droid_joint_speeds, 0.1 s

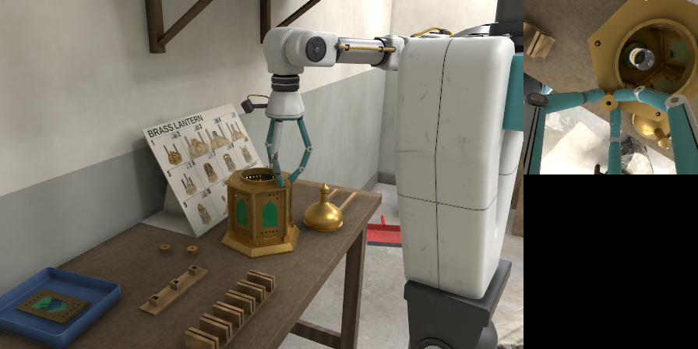R joints 91 65 -84 135 93 -94 146, 442 -243 175, 0 0 -100, 24 -97 0, 16, tips 0 -16 199, 10 5 198, -9 13 199. Torso joints 354. Base. Camera -82 499 511, 59 -74 -33, -79 -62 -1

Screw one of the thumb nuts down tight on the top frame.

[0.01, -0.01, -0.02, -0.01, -0.02, 0.00, 0.23, 0.99, 0.000, -0.012, 0.000, 0.000, 0.000, 0.000, 0.000, 0.000, 0.000, 0.000, 0.000, 0.000, 0.00]
